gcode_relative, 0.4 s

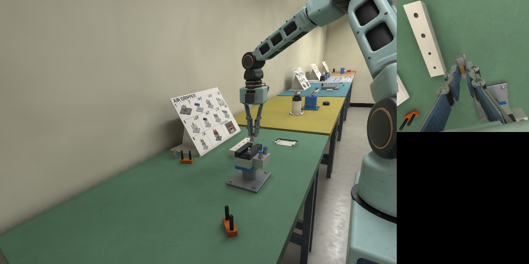R 451 -323 120, 1 -1 -100, -100 -4 -1, 13. Base. Camera 115 488 400, 58 -76 -30, -80 -59 -8

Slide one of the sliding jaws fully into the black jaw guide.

G91 G1 X-44.4 Y74.5 Z38.1 A0.1 B0.5 C-2.5 S0.0
